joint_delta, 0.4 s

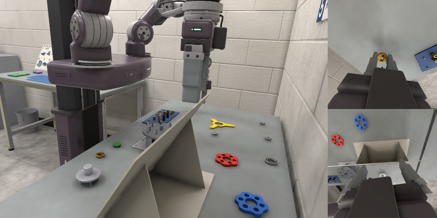R joints 30 21 16 91 0 52 -29, 423 -395 314, 1 -1 -100, 0 -100 1, 94. L joints 41 43 33 90 -2 14 -92, 341 434 65, 0 1 -100, -79 -61 0, 29. Torso joints 798. Base. Camera 482 -816 409, -26 91 -31, 96 29 4

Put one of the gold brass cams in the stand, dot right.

R500500500500501500499500 L368371561667482406548472 B500500500
